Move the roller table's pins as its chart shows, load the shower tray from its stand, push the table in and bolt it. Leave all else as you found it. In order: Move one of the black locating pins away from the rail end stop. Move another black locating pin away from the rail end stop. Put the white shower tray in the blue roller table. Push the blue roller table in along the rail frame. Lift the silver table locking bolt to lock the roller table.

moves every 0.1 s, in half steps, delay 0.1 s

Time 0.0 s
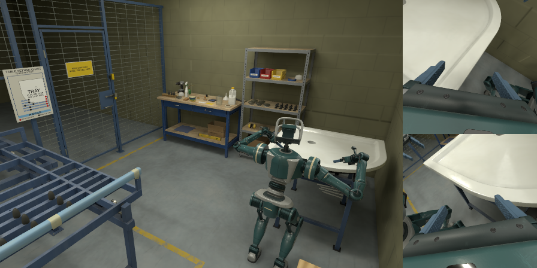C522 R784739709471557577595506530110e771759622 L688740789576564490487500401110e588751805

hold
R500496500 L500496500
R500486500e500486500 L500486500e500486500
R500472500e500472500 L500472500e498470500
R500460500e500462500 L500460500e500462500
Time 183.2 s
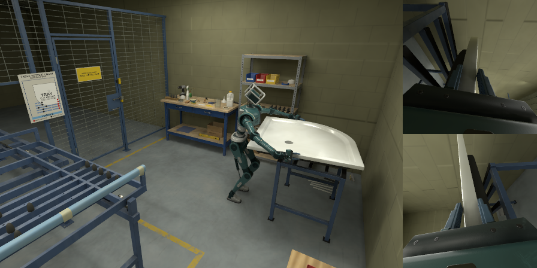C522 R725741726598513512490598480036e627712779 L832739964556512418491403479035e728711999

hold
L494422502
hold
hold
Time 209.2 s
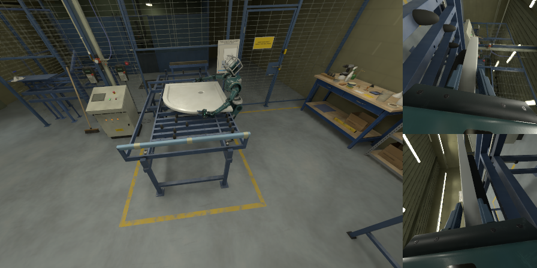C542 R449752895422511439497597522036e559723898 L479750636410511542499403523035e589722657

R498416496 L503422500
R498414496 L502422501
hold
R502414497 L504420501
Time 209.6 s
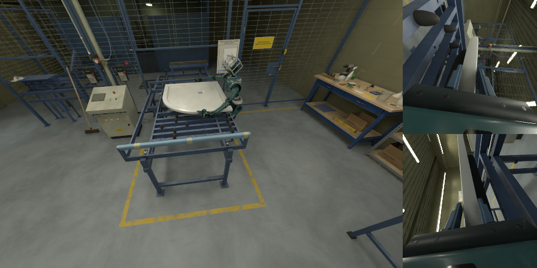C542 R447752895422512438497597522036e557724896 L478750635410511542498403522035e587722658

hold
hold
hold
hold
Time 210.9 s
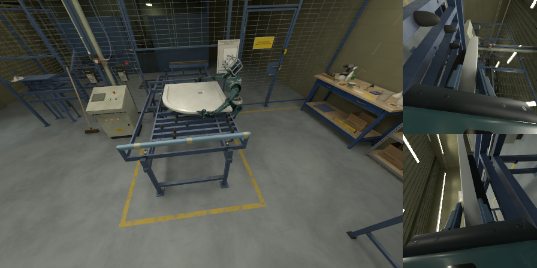C542 R446753895422512438497597522036e556724895 L478751635410511541498403522035e586723658

R507418498 L507424503
R506420499e499494502 L507426503e504496495
R506422499e501496506 L507428503e497506498
R505424497e501494506 L506430502e497504498
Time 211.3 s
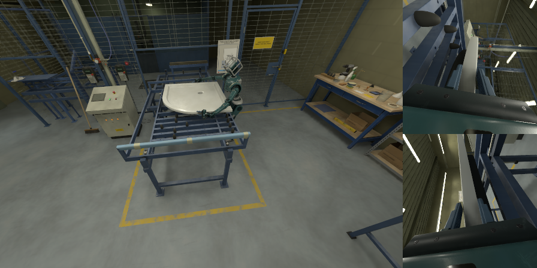C542 R447753895422511438496597522036e556725895 L478751635410511541499403523035e586724658

R505422497e499492504 L507430501e504490495
R505422497e499494504 L509428502e498498496
R507422498e499496502 L507426503
R506422499e499496502 L507428503e504492495
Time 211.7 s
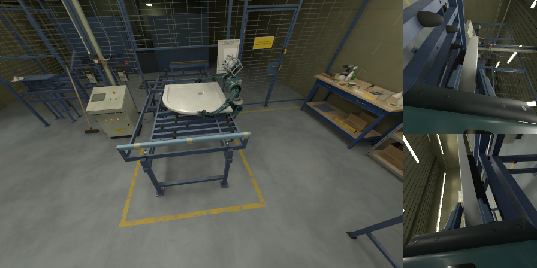C542 R446755894422512438497597522036e556727895 L478753635410511541498403523035e586726658

R506424499e499496504 L506430502e502494494
R505426497e501496508 L506432502e495506496
R505424497e499494504 L506432502e502496497
R505424497e499496502 L507430503e504494495
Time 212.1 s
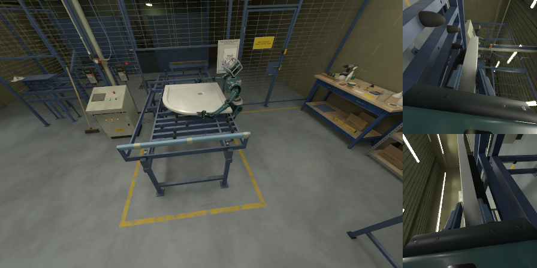C542 R446757894422512438497597522036e556729895 L478755635410511541498403523035e586728658

R505424497e499498502 L507428503e504496495
R505424497e499498504 L506430502e501498496
R504426498e499498504 L506434502e501500496
R504428498e498498506 L506432502e496510499
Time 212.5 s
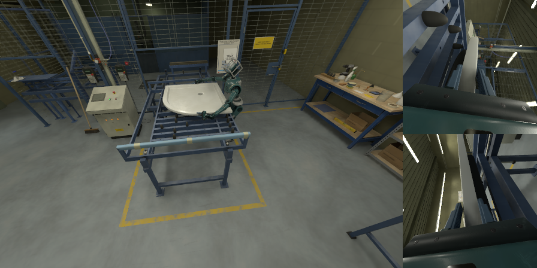C542 R447759895422512438497597522036e556731895 L478756635410511541498403523035e587729658

R504426498e501496506 L506432502e496508499
R507424498e501496506 L507430503e496502499
R507426498e500498503 L507432503e504492495
R504426498e498498503 L507432503e502494494
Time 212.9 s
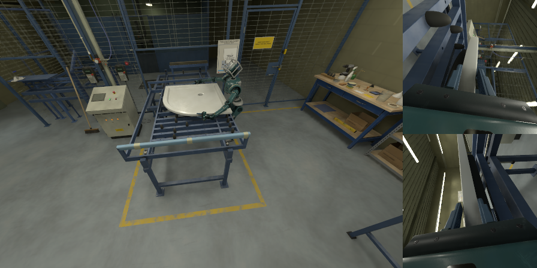C542 R447761895422512438497597522036e556733895 L478759635410511541498403523035e586732659

R502428497e498500506 L506432502e497508498
R502426497e499498504 L504432501e496508499
R505426497e499496507 L506432502e496504499
R507426498e501498506 L507432503e504494495
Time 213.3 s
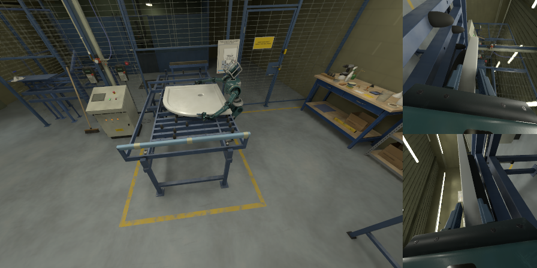C542 R446764894422512438497597522036e556736895 L478762635410511541498403523035e586735658

R506426499e500498503 L507432503e505492494
R504426498e499498504 L506432502e497504498
R504426498e501498506 L506432502e496508499
R504426498e500498503 L506434502e504496495
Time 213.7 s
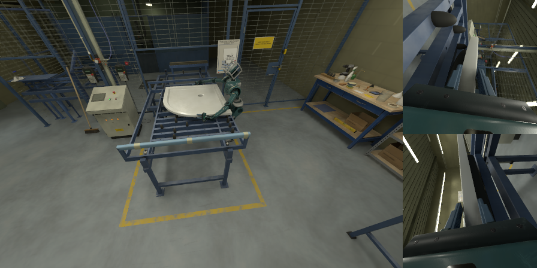C542 R447766895422511438497597522036e556738895 L478763635410511541499403523035e586737658

R504426498e501498506 L507432503e498502496
R505426497e501498506 L506430502e496506499
R504426498e500496503 L506430502e502496497
R504426498e499498504 L506432502e497502498
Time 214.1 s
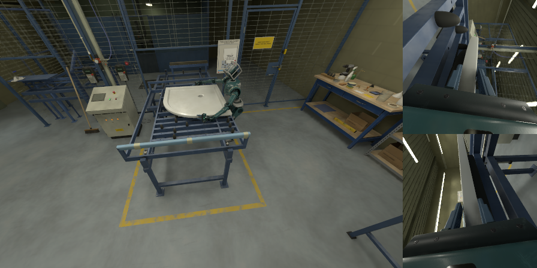C542 R447768894422512438497597522036e556740895 L478766635410511541498403523035e586739658

R504426498e501498506 L506432502e497506498
R504424498e501496506 L506432502e497502498
R504426498e499496504 L507430503e498500496
R504426498e499496502 L506430502e504492495
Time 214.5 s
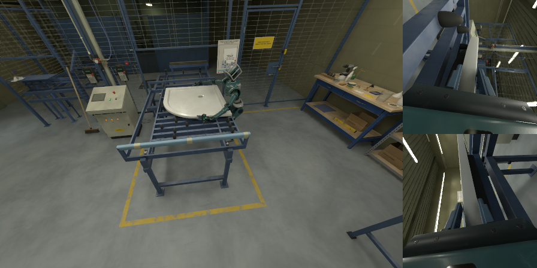C542 R447771895422512438497597522036e556742895 L478769635410511541498403523035e586742659

R504424498e501496506 L506430502e497500498
R504424498e501496506 L506430502e496504499
R504424498e500494503 L506430502e504492495
R504424498e499496504 L506430502e498498496
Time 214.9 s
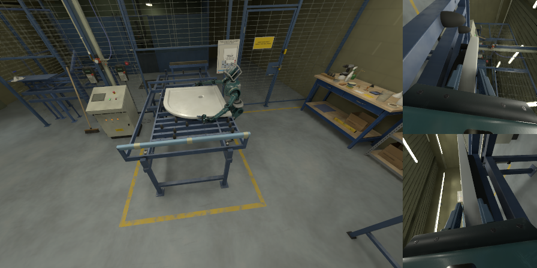C542 R447772895422512438497597522036e556744895 L478770635410511541498403522035e586744659

R504424498e501496506 L506428502e497504498
R504422498e501496506 L506428502e497502498
R504422498e499498504 L506428502e497500498
R504424498e499498504 L506426502e497498498
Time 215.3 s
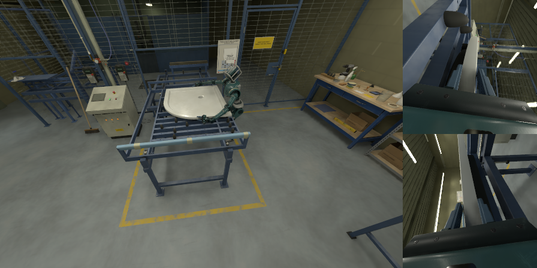C542 R447774894422513438498597522036e556746896 L478772635410512542497403522035e586745658

R504428498e499498504 L506426502e497498498
R504430498e499498504 L505428504e497498498
R504432498e499498504 L505428504e498498496
R504434498e499498504 L505428504e498498496
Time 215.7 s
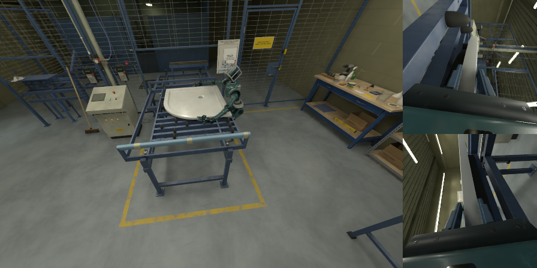C542 R447774894422512438497598522036e556747896 L478773635410511542498402522034e586747659

R504436498e499498504 L505428504e498496496
R504438498e498498503 L505428504e498496496
R504440498e498498503 L505428504e498496496
R504442498e500498500 Le498496496
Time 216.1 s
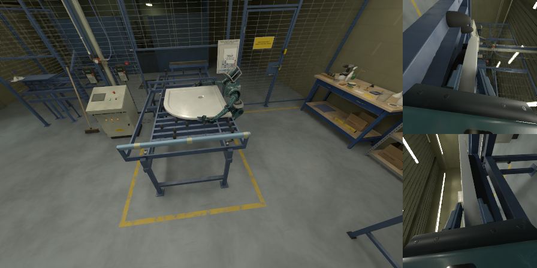C542 R447774894422511438497598521036e556747896 L478774635410511542498402522034e586747659

Re498500499 L505428504e505488494
Le505488494
R504444498
hold
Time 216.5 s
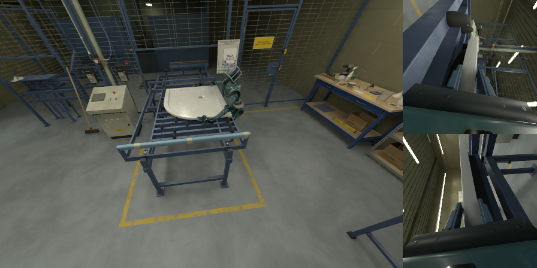C542 R447774894422510438497598520036e556748896 L479774635410511542498402522034e586747658

L502428504
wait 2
R504446498 L502430504
R504448498 L502432504506498518500
R504452498492500514500 L502436504508498516500
R502456497493500512500 L500442503506498515500
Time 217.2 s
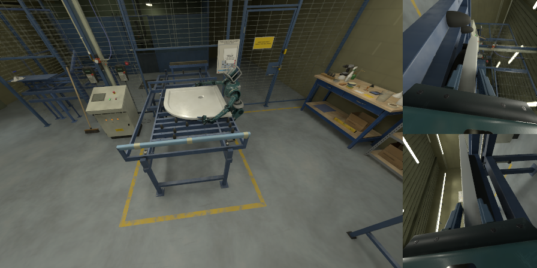C542 R447774894422510438497598520036e556748896 L479774635410511542498402522034e586747658

R502462497 L500448503
R501468498494500511500 L500454503506498512500
R500476497495500509500 L498460503505498509500
R500482497497500507500 L498468503
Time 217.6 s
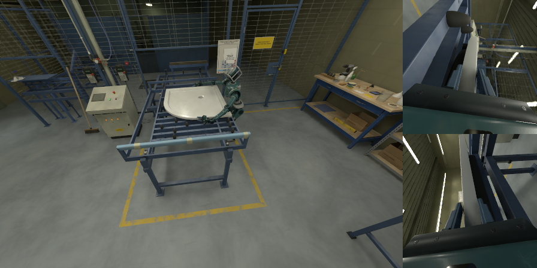C542 R447774894422510438497598520036e555749894 L479774635410511542498402522034e585748659

R498488496498500506500 L496474502505498507500
R497494498498500503500 L496480502503500505500
R497500498 L496484502502500504500
R497504498499500502500 L496490502
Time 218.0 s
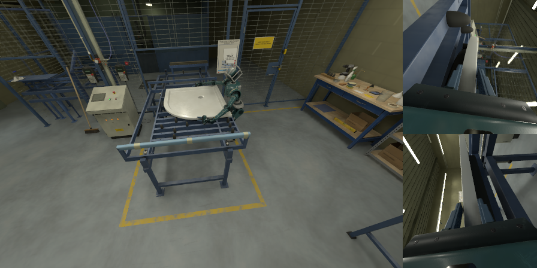C542 R447774894422510438497598520035e553749892 L479774635410511542498402521034e583748660

R497506498 L496492502502498501500
R497508498
R497508498506500499500 L494494501
hold
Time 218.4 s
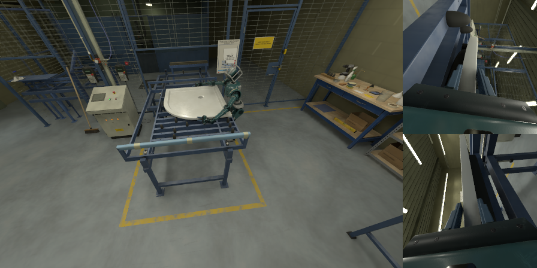C542 R447774894422508438496598518035e552750891 L479774635410510542499402521034e583749661

hold
R500502500500500500500 L500484500500500500500
hold
hold
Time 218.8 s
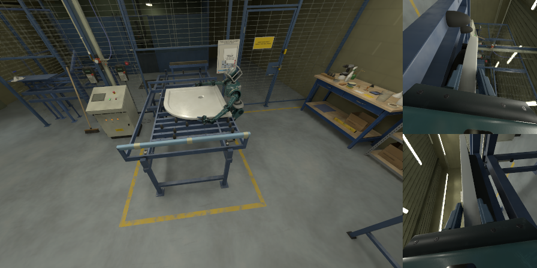C542 R447774894422508438497599517035e552750891 L479774635410510542499402521034e583749660

hold
R499502502503500500540 L499500502500500500540
R499502502503500500540 L499500502500500500540
R499498502502500501539 L500506500498500499540
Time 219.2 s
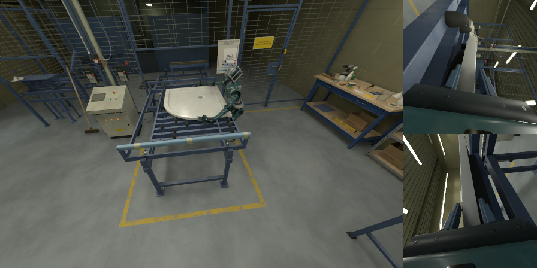C542 R447774894422508438497599517041e552750891 L478773635410509542500402520039e583749661

L500506500498500499532
hold
hold
hold
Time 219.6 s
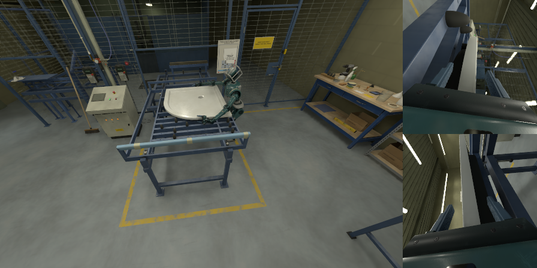C542 R447774894422508438497598517080e552750891 L478774635410509542499402521079e582749661

hold
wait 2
R502502501503500500510 L501504498500498500510
R505504504504500501530 L502508497501498498530
R513504513 L515506491
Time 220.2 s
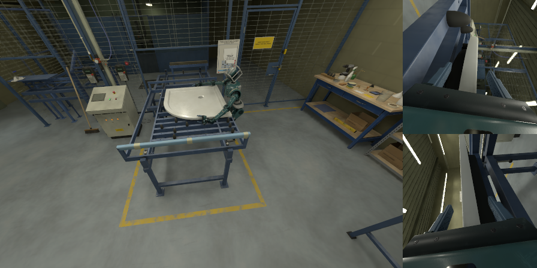C542 R447774895422509438496598519086e552750891 L479775635410510542499402521086e582749661

R523500523 L527502483
R532498531 L538498474
R535498536501500498500 L542498472
R534496535 L542494472
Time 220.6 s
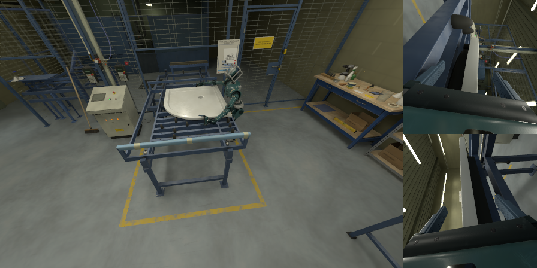C542 R452775900422509438496598520110e556750896 L485775631409510541498402520110e587749658

R531486532 L537486476
R525468523 L529468482
R517450514 L519450489
R508434506 L511434496499500502500
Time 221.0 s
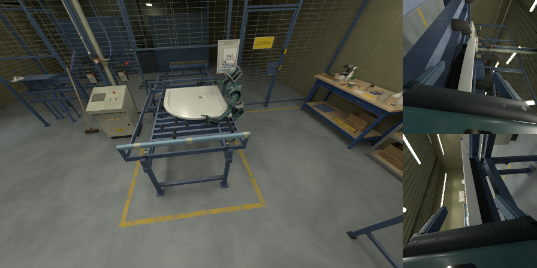C542 R458771906422510438497598520110e563747902 L492772627409510541498402520110e594747654

R503426502 L504424501
R503422500 L503420500
R504422498500498500500 L503420500
R504430488501496498500 L505430504498502499500
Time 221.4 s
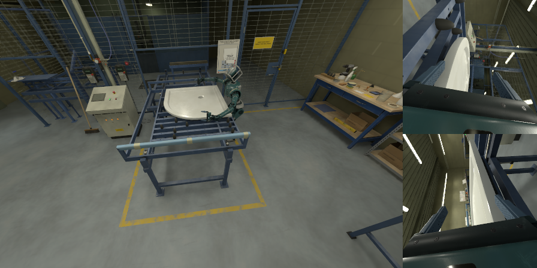C542 R459754907422510438497598520110e568740906 L493754626409510541499402521110e600740651

R504444473502492497500 L505442509497504498500
R507466447506484492500 L509462515491506495500
R510486421510478487500 L509482520487508494500
R513498403513474487500 L511496524485508493500
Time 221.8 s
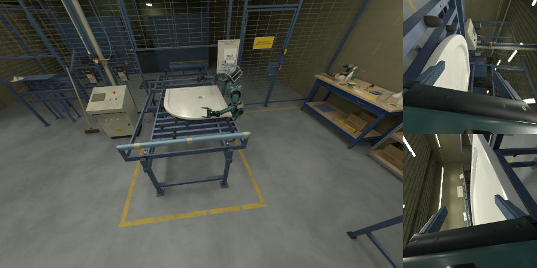C542 R460743898428516432499597524110e570735907 L495743629411514543497403526110e603735650

R517504398516472487500e493478497 L513502526483508492500e514494496
R523508401520472485500 L516504525481510492500
R526508406521472486500 L518504522479510491500
R530510411523474487500 L518502519478508493500
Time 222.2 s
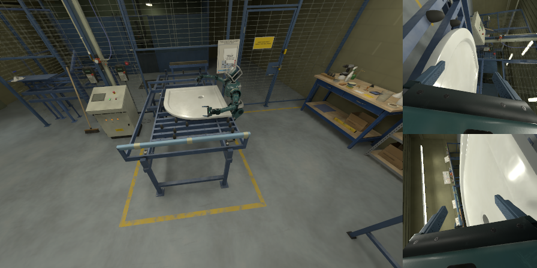C542 R464744877446532423503593536110e569731907 L498744634415526546493408539110e607733650

R533510417524478489500e497492495 L516502518478506493500e521484496
R536508423529480490500e494478495 L519502515478506493500
R536508429530480491500 L521500512475506493500
R537506435531482494500 L521502509475504493500
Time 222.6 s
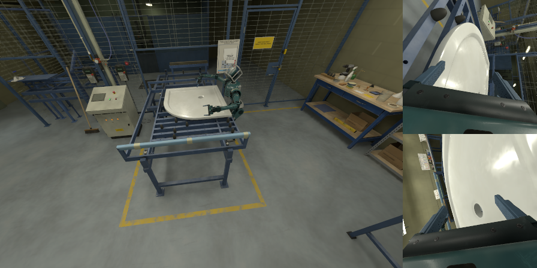C542 R472746859462552423503584555110e568727906 L502744637419538545490417554110e611731649

R536508442531486497500 L519498508475504493500
R536504449533488501500 L521496506474502494500
R535502453534490502500 L520496503473502496500
R532500459535492505500 L521494499473500496500
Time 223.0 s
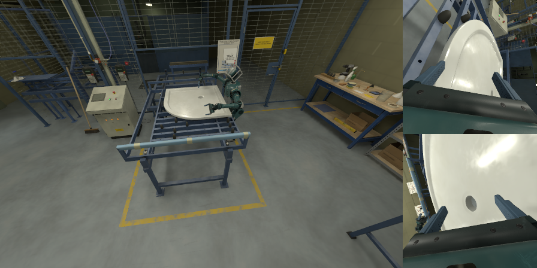C542 R480747847470570435498568574110e567723905 L506744639422550538488430570110e616730649

R529498464535494507500 L521492496473500496500
R527494470534496512500 L522490495473498496500
R523490475532498515500 L521490493471496498500
R520486478531500519500 L520486491470496499500
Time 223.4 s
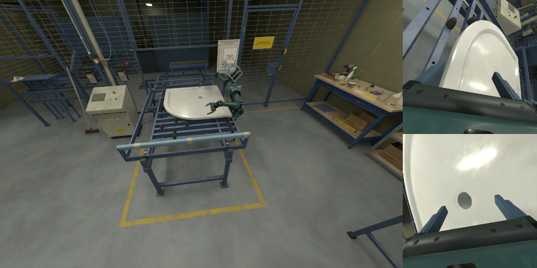C542 R486746839466582454491546588110e567719904 L511742638424560525486446583110e621730648

R519482479529502521500 L520484488473496499500
R518476481525504523500e505474497 L521482486474494500500
R517474482524504524500 L521480486473494502500
R517470482522504527500 L520476485473494502500
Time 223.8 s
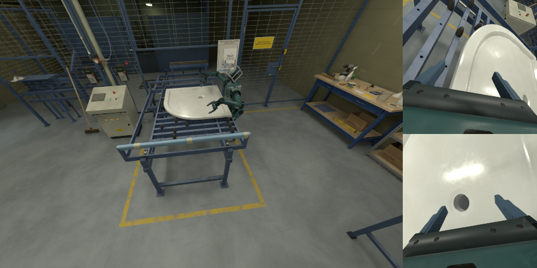C542 R489743835454584470487527595110e567714903 L515739635423563511483463591110e625731648

R515466481519504531500 L520476485473492502500
R515462481516504531500 L520474485472492503500
R518460481513504531500 L521472483473492504500
R518460481511504532500 L520472485476492504500
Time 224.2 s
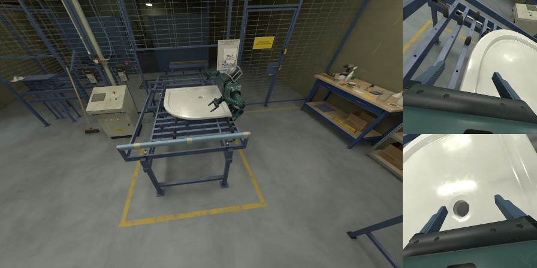C542 R493734831433573485486507599110e568710903 L520732631422562491478485596110e629731649

R515462484510502529500 L517474488479492504500
R512472489508502522500 L513480490483494502500
R507482491504502514500 L509486495489496501500
R504492495 L504494498
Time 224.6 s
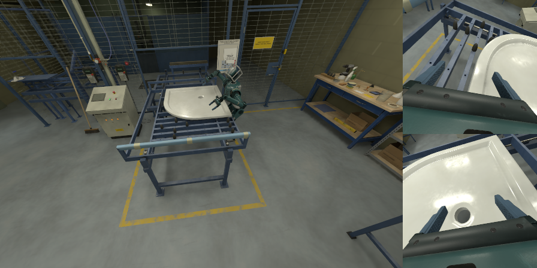C542 R496727828420559491488498599110e569708902 L523727629421558479473498596110e632732649

R501498498500500503500 L501498498499500502500
hold
hold
hold
B498502500
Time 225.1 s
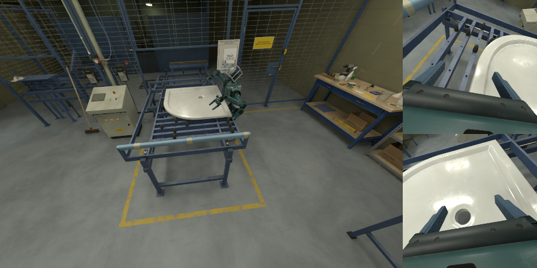C542 R497726827418557491488498599110e568707902 L524727629421557478473500596110e633732649

B494505500
B490509500
B486512500
B483515500
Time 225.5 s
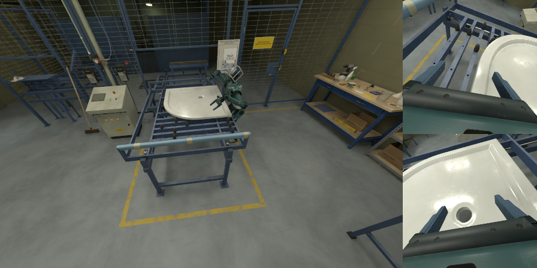C542 R500726825419557491488498599110e571707900 L527727627421557478473500596110e635732647

L500500500 B479519500
B475522500
B472525500
B469527500
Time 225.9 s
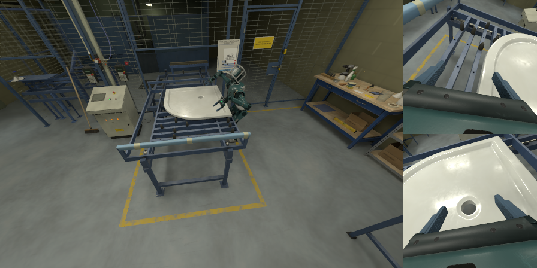C542 R511726818419557491488498599110e581707893 L538727619421557478473499596110e645732641

B467529500
B464532500
B462534500
B460536500
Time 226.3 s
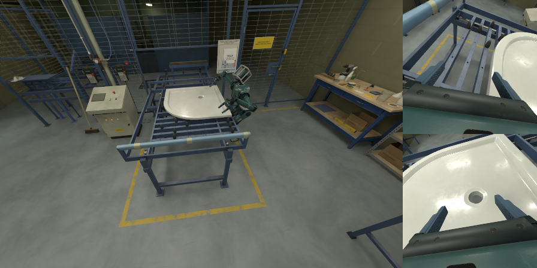C542 R525726808419557491488498599110e597707882 L552727610421557478473500596110e661732630

B459537500
B458538499
B457538499
B457538500
